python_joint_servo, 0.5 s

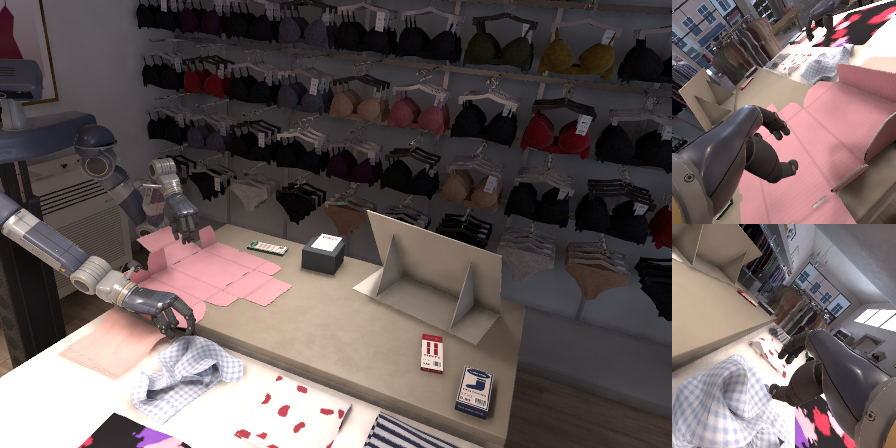R joints 15 108 -147 65 164 14 -23, 751 -123 101, 49 11 -87, 82 28 50, 42, tips 15 19 125, 24 75 125, 6 75 125, -10 40 66, -21 39 59. L joints 46 33 -34 127 39 -102 6, 441 204 124, 14 -13 -98, -96 24 -17, 41, tips 15 -19 124, 24 -75 126, 6 -75 125, -10 -40 66, -21 -39 59. Torso joints 542. Base. Camera 1460 -783 820, -40 82 -41, 88 46 7
right.servo_j([0.265, 1.894, -2.565, 1.132, 2.859, 0.243, -0.403])
right.gripper.move(0.042)
right.move_thumb(0.015, 0.019, 0.125)
right.move_index(0.024, 0.075, 0.125)
right.move_middle(0.006, 0.075, 0.125)
right.move_ring(-0.010, 0.040, 0.066)
right.move_little(-0.021, 0.039, 0.059)
left.servo_j([0.802, 0.572, -0.601, 2.213, 0.686, -1.787, 0.102])
left.gripper.move(0.041)
left.move_thumb(0.015, -0.019, 0.124)
left.move_index(0.024, -0.075, 0.126)
left.move_middle(0.006, -0.075, 0.125)
left.move_ring(-0.010, -0.040, 0.066)
left.move_little(-0.021, -0.039, 0.059)
torso.move(0.542)
base.move(0.000, 0.000, 0.000)

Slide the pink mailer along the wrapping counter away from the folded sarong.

right.servo_j([0.285, 1.753, -2.544, 1.092, 2.779, 0.316, -0.409])
right.gripper.move(0.013)
right.move_thumb(0.015, 0.034, 0.124)
right.move_index(0.024, 0.060, 0.125)
right.move_middle(0.006, 0.060, 0.125)
right.move_little(-0.021, 0.039, 0.060)
left.move_middle(0.006, -0.074, 0.125)
left.move_little(-0.021, -0.039, 0.060)
